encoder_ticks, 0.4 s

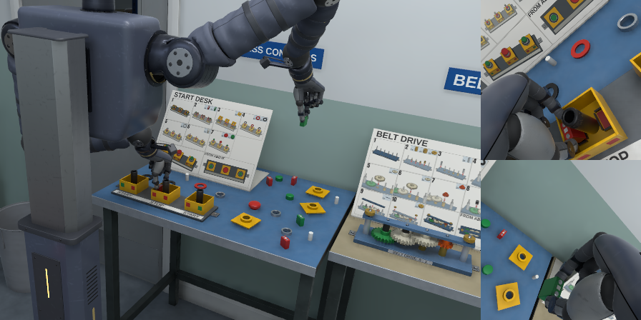R joints -11 128 -11 124 63 -34 69, 462 -419 325, -2 -14 -99, 99 -13 0, 10, tips 15 30 124, 15 63 125, 6 45 63, -10 43 56, -22 42 51. L joints 11 16 -71 116 -19 -93 66, 327 -10 57, 0 4 -100, -100 6 0, 15, tips 15 -25 125, 15 -68 126, 7 -43 72, -10 -40 64, -21 -40 56. Torso joints 789. Camera -843 -676 700, 88 30 -38, 36 -93 8
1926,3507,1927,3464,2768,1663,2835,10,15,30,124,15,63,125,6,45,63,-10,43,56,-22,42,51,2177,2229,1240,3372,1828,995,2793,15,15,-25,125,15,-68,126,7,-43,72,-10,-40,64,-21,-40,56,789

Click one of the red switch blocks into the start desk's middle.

1926,3507,1927,3464,2768,1663,2835,0,20,66,108,22,28,107,6,45,63,-10,43,56,-22,42,51,2173,2232,1240,3357,1826,1012,2799,15,15,-26,125,15,-67,125,6,-43,74,-10,-40,65,-22,-40,58,789
